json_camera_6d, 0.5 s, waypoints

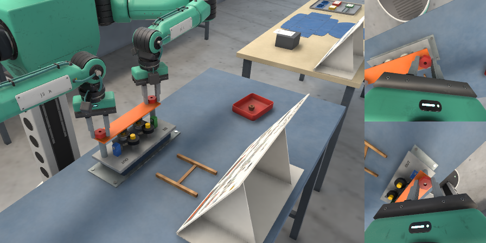R -242 32 954, 1 82 57, -97 14 -19, 32. L -105 -77 1111, 0 82 57, 91 -24 34, 31. Base. Camera 713, -1 -82 -57
{"right": {"position": [-0.242, 0.032, 0.954], "rotation": [0.240, 0.548, -0.801, -0.971, 0.143, -0.194], "gripper": 0.032}, "left": {"position": [-0.105, -0.077, 1.111], "rotation": [-0.414, -0.515, 0.750, 0.910, -0.237, 0.340], "gripper": 0.031}, "base": [0.000, 0.000, 0.000]}

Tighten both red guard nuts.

{"right": {"position": [-0.243, 0.032, 0.953], "rotation": [-0.743, 0.387, -0.546, -0.669, -0.419, 0.614], "gripper": 0.020}, "left": {"position": [-0.105, -0.078, 1.111], "rotation": [0.602, -0.460, 0.652, 0.798, 0.331, -0.504], "gripper": 0.019}, "base": [0.000, 0.000, 0.000]}
